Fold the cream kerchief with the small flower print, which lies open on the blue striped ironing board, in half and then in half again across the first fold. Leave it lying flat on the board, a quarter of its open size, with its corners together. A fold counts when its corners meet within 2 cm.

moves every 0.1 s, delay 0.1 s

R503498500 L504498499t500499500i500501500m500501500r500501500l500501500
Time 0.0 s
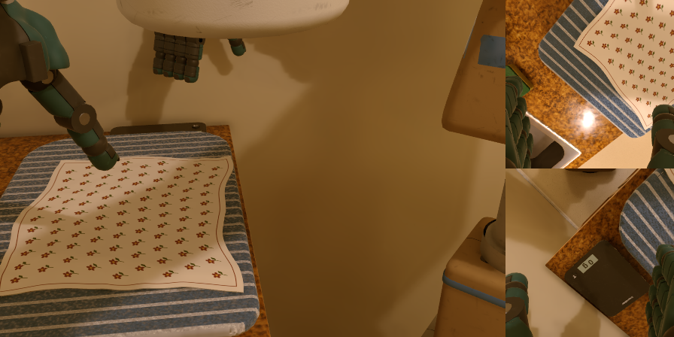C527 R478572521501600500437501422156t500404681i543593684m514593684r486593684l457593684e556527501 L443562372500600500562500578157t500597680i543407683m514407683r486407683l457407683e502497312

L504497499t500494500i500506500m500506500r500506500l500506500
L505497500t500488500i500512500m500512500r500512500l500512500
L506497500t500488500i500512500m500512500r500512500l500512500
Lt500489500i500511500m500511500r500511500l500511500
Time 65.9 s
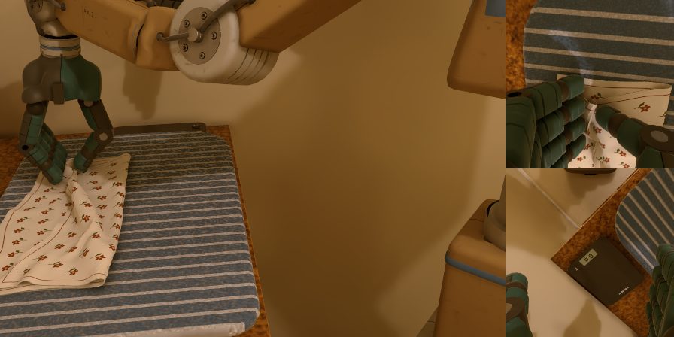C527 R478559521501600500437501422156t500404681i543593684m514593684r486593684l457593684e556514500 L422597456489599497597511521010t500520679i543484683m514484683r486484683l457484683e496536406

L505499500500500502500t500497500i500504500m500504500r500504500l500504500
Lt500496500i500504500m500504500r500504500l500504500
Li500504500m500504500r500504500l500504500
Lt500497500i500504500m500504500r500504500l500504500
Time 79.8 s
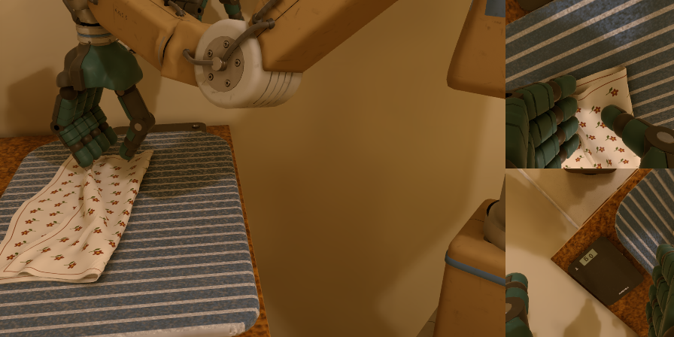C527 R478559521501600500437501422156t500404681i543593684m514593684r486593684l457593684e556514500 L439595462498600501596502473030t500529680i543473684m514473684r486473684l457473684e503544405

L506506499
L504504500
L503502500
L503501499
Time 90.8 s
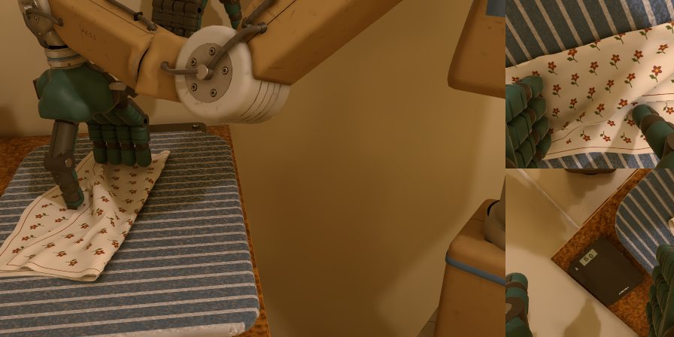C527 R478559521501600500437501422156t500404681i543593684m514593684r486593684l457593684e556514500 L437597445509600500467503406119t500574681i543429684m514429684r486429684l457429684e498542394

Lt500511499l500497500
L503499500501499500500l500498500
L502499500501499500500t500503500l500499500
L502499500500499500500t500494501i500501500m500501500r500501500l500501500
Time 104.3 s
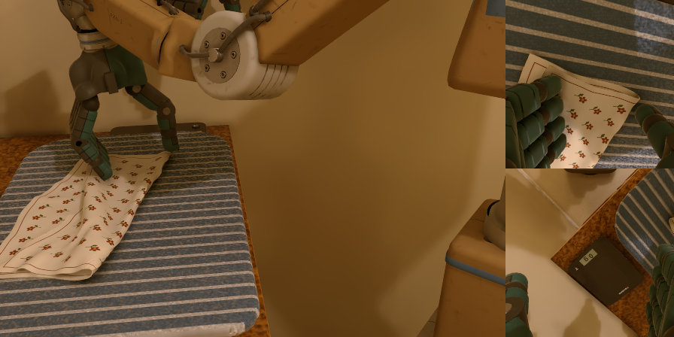C527 R478559521501600500437501422156t500404681i543593684m514593684r486593684l457593684e556514500 L445596462512599499594489533096t500577681i543455684m514455684r486455684l457455684e500540407

hold
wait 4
L503501499499500502500
L504502499498500504500
L504502500497500505500
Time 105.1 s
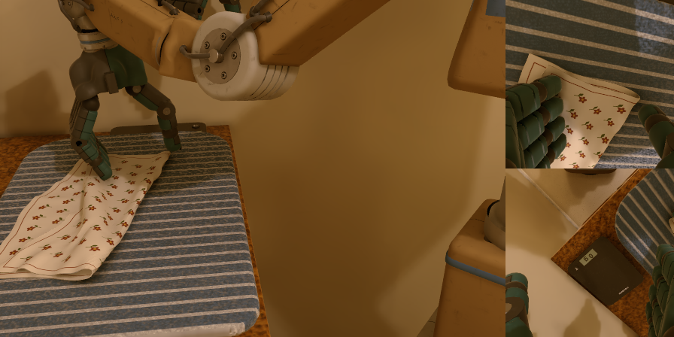C527 R478559521501600500437501422156t500404681i543593684m514593684r486593684l457593684e556514500 L445596462509600499594492533097t500578681i543455684m514455684r486455684l457455684e502542407

L504502500497500505500
L504501500498500503500
hold
L502500499
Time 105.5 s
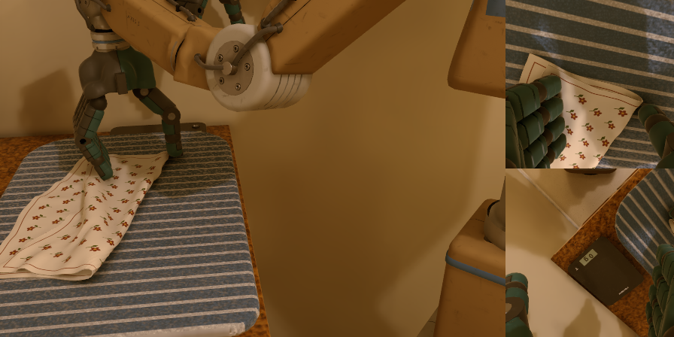C527 R478559521501600500437501422156t500404681i543593684m514593684r486593684l457593684e556514500 L446597462503600496594498533098t500578681i543455684m514455684r486455684l457455684e505544408

hold
Lt500490500
Lt500475502
hold
Lt500477501
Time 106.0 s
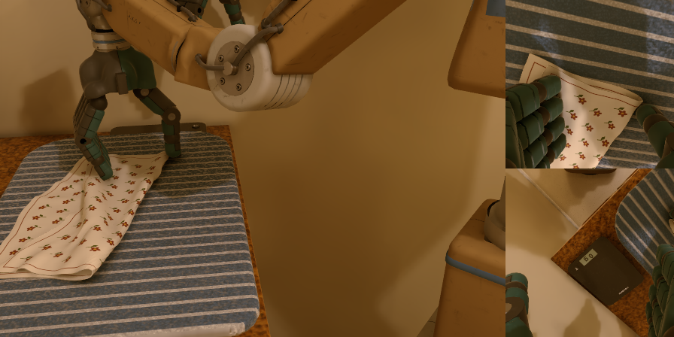C527 R478559521501600500437501422156t500404681i543593684m514593684r486593684l457593684e556514500 L446597462503600496594498533087t500567682i543455684m514455684r486455684l457455684e505544408

Lt500483499
Lt500488498
hold
hold
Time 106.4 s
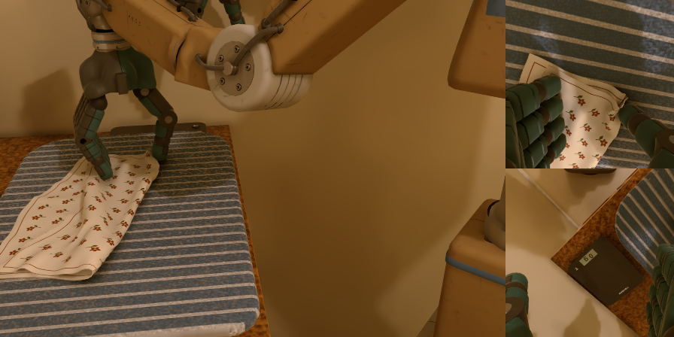C527 R478559521501600500437501422156t500404681i543593684m514593684r486593684l457593684e556514500 L446597462503600496594498533068t500549682i543455684m514455684r486455684l457455684e505544408

hold
hold
L503494501t500497500i500503500m500503500r500503500l500503500
L504488502500499500500t500491500i500508500m500508500r500508500l500508500
L504485506t500489500i500512500m500512500r500512500l500512500
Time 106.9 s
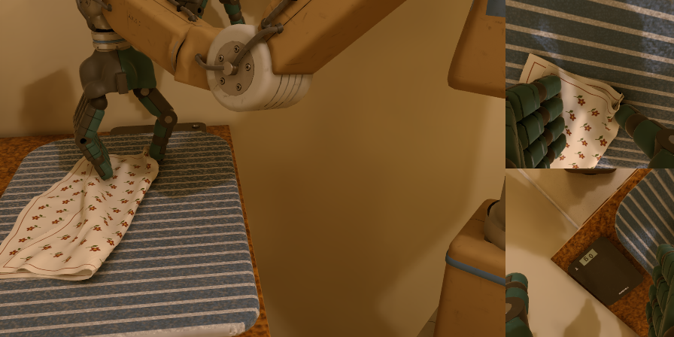C527 R478559521501600500437501422156t500404681i543593684m514593684r486593684l457593684e556514500 L446595463503600496594499533062t500545681i543457684m514457684r486457684l457457684e505544408

L503487508t500494500i500511500m500511500r500511500l500511500
L498490509500499502500t500494500i500505500m500505500r500505500l500505500
L493493508500498503500t500495499
L490495508500497503500t500485496i500505499m500505499r500505499l500505499
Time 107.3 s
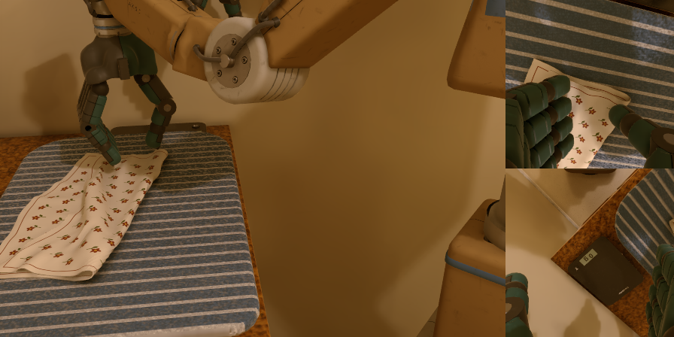C527 R478559521501600500437501422156t500404681i543593684m514593684r486593684l457593684e556514500 L445592466501600496594500535046t500538681i543466684m514466684r486466684l457466684e503541412

L491496507501497503500t500496499i500502500m500502500r500502500l500502500
L495496504t500492498i500505499m500505499r500505499l500505499
L500497501500500501500t500504501i500499500m500499500r500499500l500499500
Li500499500m500499500r500499500l500499500
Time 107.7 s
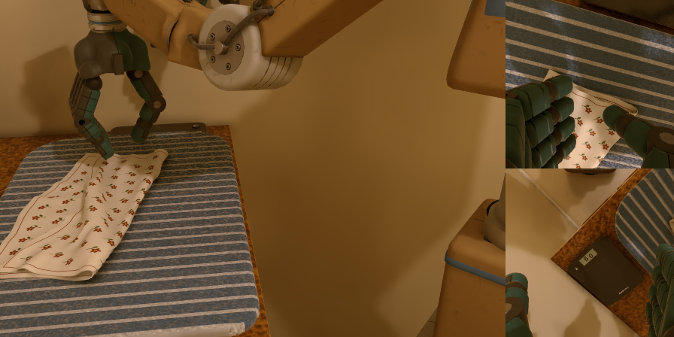C527 R478559521501600500437501422156t500404681i543593684m514593684r486593684l457593684e556514500 L441591468499600496593502538035t500530679i543470683m514470683r486470683l457470683e502539413

hold
L502499500
L502506501
L503513502
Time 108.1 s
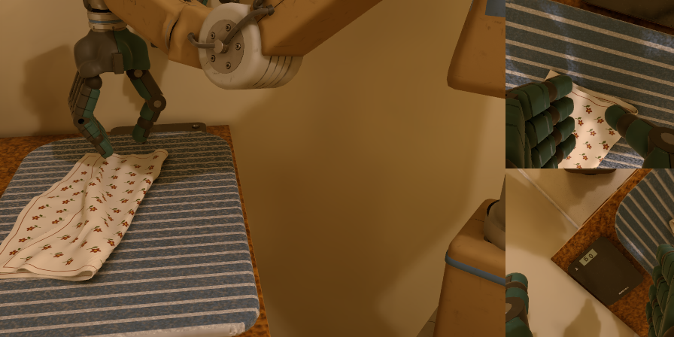C527 R478559521501600500437501422156t500404681i543593684m514593684r486593684l457593684e556514500 L441591469499600496593503537040t500534680i543468683m514468683r486468683l457468683e502539414

L503514502
L503510501
L503506500
L503503500
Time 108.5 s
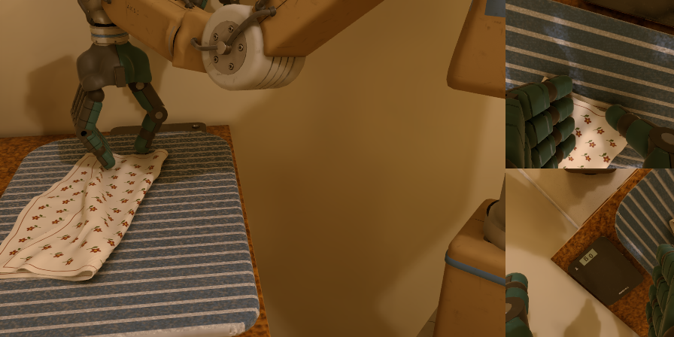C527 R478559521501600500437501422156t500404681i543593684m514593684r486593684l457593684e556514500 L442597469499600496593503537040t500534680i543468683m514468683r486468683l457468683e503540414

hold
hold
L502501499t500502500
Lt500502501
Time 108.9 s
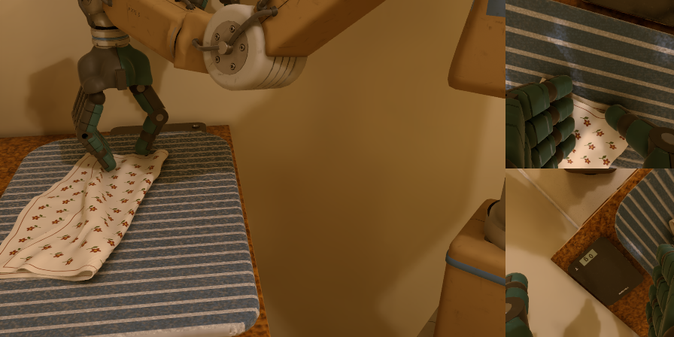C527 R478559521501600500437501422156t500404681i543593684m514593684r486593684l457593684e556514500 L442598469499600497593502537040t500534680i543468683m514468683r486468683l457468683e503540414

hold
L503501500499500502500t500502501
L503501500499500503500
Lt500502501
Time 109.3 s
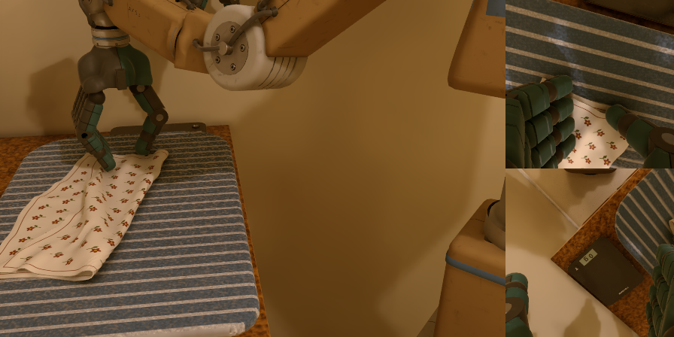C527 R478559521501600500437501422156t500404681i543593684m514593684r486593684l457593684e556514500 L442597470497600496593504537040t500534680i543468683m514468683r486468683l457468683e504540414

L503502499
hold
Lt500503501
Lt500514500
Lt500521501
Lt500523501
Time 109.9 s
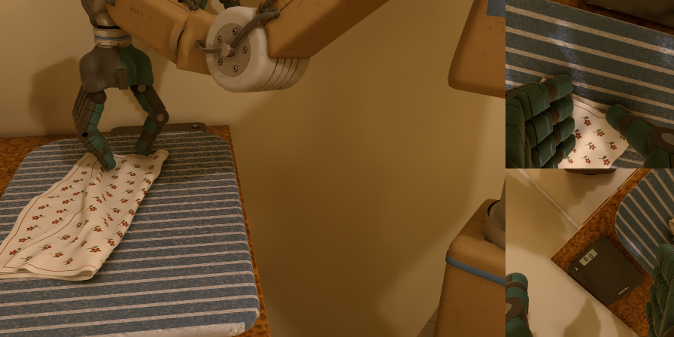C527 R478559521501600500437501422156t500404681i543593684m514593684r486593684l457593684e556513500 L441597470497600496593504537043t500537680i543468683m514468683r486468683l457468683e504540414

Lt500524500
Lt500525499
Lt500522498
Lt500505499
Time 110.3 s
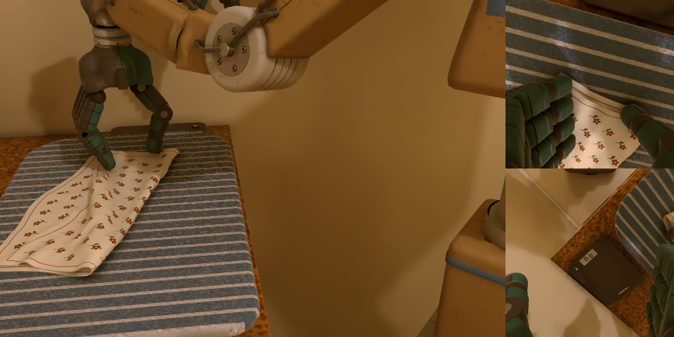C527 R478559521501600500437501422156t500404681i543593684m514593684r486593684l457593684e556514500 L442597470497600496593504537069t500563680i543468683m514468683r486468683l457468683e504540414

Lt500495500
Lt500490501
hold
Lt500493501
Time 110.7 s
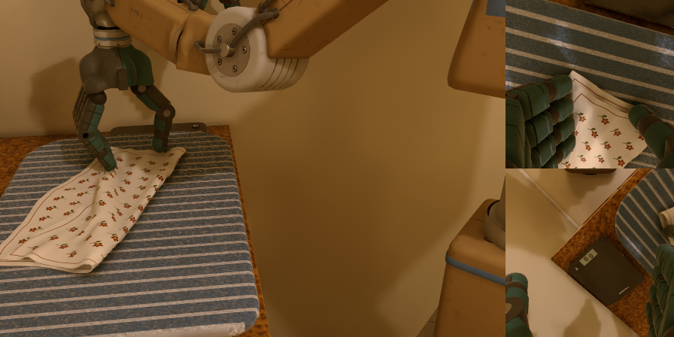C527 R478559521501600500437501422156t500404681i543593684m514593684r486593684l457593684e556514500 L442598470498600496593504537068t500562680i543468683m514468683r486468683l457468683e504540414

hold
hold
Lt500496500
L502499498t500494500i500503500m500503500r500503500l500503500
L502494498t500489500
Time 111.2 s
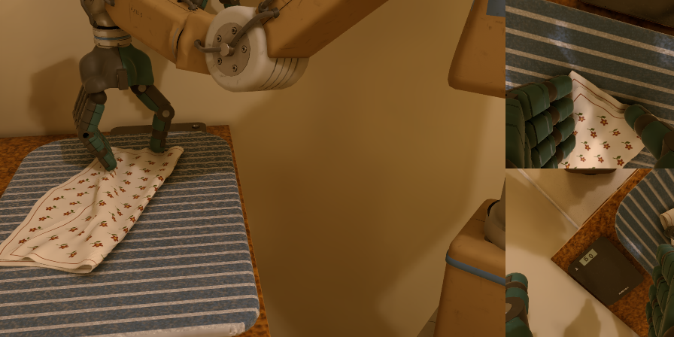C527 R478559521501600500437501422156t500404681i543593684m514593684r486593684l457593684e556513500 L442597470498600496593503537064t500558680i543469683m514469683r486469683l457469683e504540414

L503489499499499502500t500487500
L505486500499498501500t500488500
L508487500500495500500t500488500
L510491500500491499500t500488500
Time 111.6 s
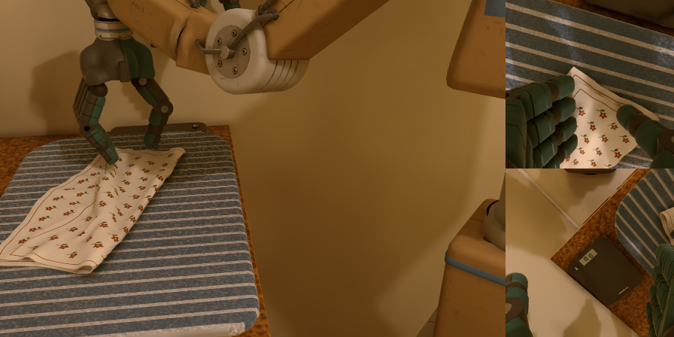C527 R478559521501600500437501422156t500404681i543593684m514593684r486593684l457593684e556514500 L443593470497600496591505541049t500546680i543471683m514471683r486471683l457471683e504541414

L512494500499489498500t500488500
L513494501499489498500t500488500
L513494501500489498500t500493498i500504499m500504499r500504499l500504499
L514495500500488498500t500499500i500501500m500501500r500501500l500501500
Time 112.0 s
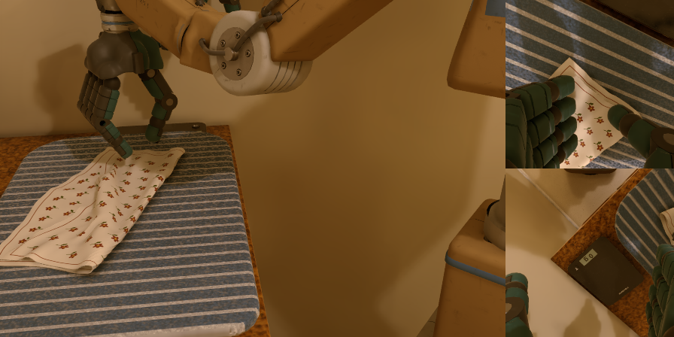C527 R478559521501600500437501422156t500404681i543593684m514593684r486593684l457593684e556514500 L448591470500600495583503555037t500535680i543472683m514472683r486472683l457472683e506542414

L511495499500491499500t500499500i500499500m500499500r500499500l500499500
L507496500500496499500t500492499i500502500m500502500r500502500l500502500
Lt500499501i500499501m500499501r500499501l500499501
Lt500498500i500501500m500501500r500501500l500501500
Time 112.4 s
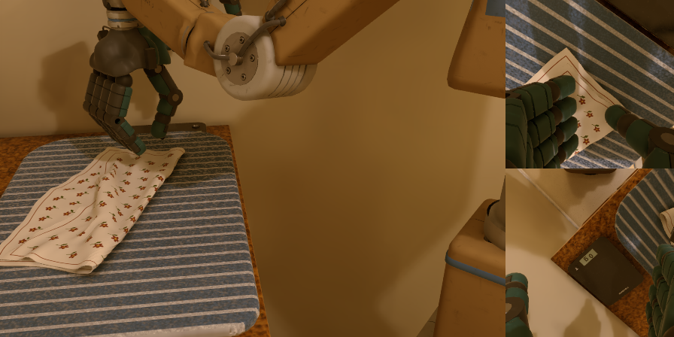C527 R478559521501600500437501422156t500404681i543593684m514593684r486593684l457593684e556514500 L450591470502600495578501562032t500531680i543473683m514473683r486473683l457473683e506542414

Lt500500501i500498501m500498501r500498501l500498501
L501502500i500499500m500499500r500499500l500499500
L501510501499500501500
L501513502
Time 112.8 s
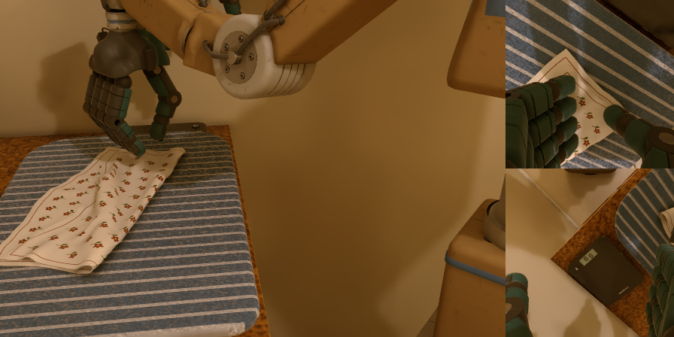C527 R478559521501600500437501422156t500404681i543593684m514593684r486593684l457593684e556514500 L450593470502600495578502562034t500531680i543472683m514472683r486472683l457472683e507542415

L502510502
L502506500
L502505499
L502502499
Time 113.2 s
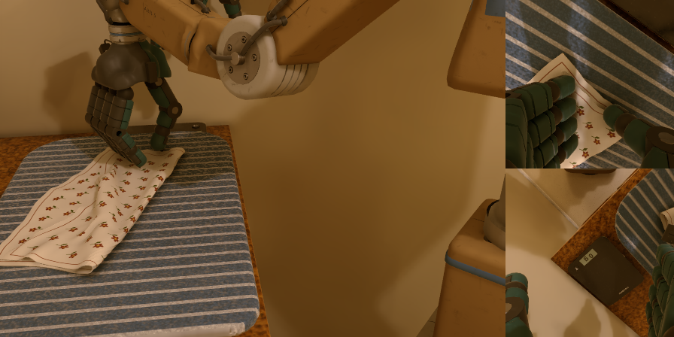C527 R478559521501600500437501422156t500404681i543593684m514593684r486593684l457593684e556514500 L450597471502600494578502562034t500531680i543472683m514472683r486472683l457472683e507543415

L502500499
L502500499500499500500
hold
hold
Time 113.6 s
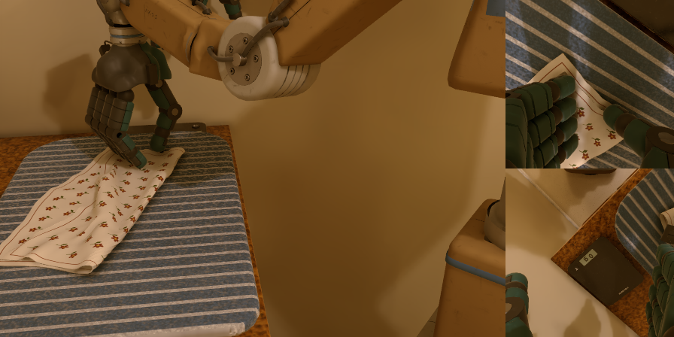C527 R478559521501600500437501422156t500404681i543593684m514593684r486593684l457593684e556514500 L450597471501600495578503563034t500531680i543472683m514472683r486472683l457472683e508543415

L503500499499500501500
L503501500498500502500
hold
Li500499501
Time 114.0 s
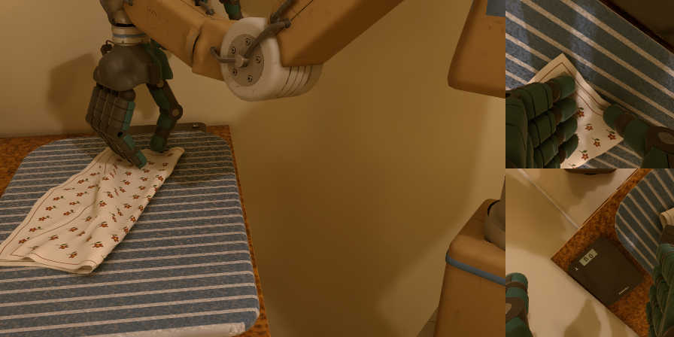C527 R478559521501600500437501422156t500404681i543593684m514593684r486593684l457593684e556514500 L450597471499600493578505563033t500531680i543472683m514472683r486472683l457472683e508543416

Lt500501500
hold
Lt500504500i500497500m500497500r500497500l500497500
L503501499499502500500t500511500i500490500m500492500r500492500l500492500
L504501499499504500500t500519500i500483500m500486500r500486500l500486500
